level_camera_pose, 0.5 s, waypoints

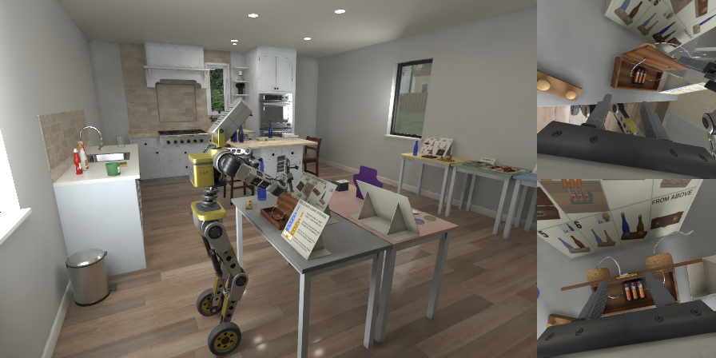R 138 560 1803, 23 97 11, 42 0 -91, 64. L -74 526 1974, 37 82 -44, 34 -55 -76, 50. Base. Camera 777, 0 26 96, 100 0 0
R534640701523597511542500409064 L481631743537582456534445424050 B500500500

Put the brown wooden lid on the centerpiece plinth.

R536647701523597511542500409050 L481632743536582456534445424050
